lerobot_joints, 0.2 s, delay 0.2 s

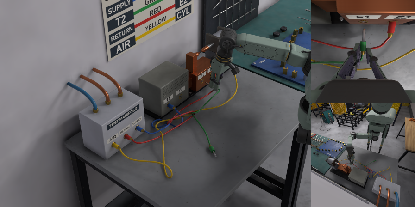R joints 69 95 -78 100 -89 91 -149, 752 -169 865, 20 0 -98, -1 -100 0, 15. Torso joints 578. Base. Camera -209 1254 2048, 55 -59 -60, -75 -66 -4
{"j1.pos": 69.4, "j2.pos": 94.9, "j3.pos": -78.3, "j4.pos": 99.6, "j5.pos": -89.0, "j6.pos": 91.1, "j7.pos": -148.7, "grip.pos": 12, "t1.pos": 578.4, "forward.pos": 0.0, "left.pos": 0.0, "turn_left.pos": 0.0}

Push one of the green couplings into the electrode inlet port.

{"j1.pos": 67.8, "j2.pos": 95.0, "j3.pos": -78.7, "j4.pos": 96.8, "j5.pos": -89.1, "j6.pos": 91.1, "j7.pos": -151.5, "grip.pos": 0, "t1.pos": 578.4, "forward.pos": -0.2, "left.pos": 0.0, "turn_left.pos": 0.0}
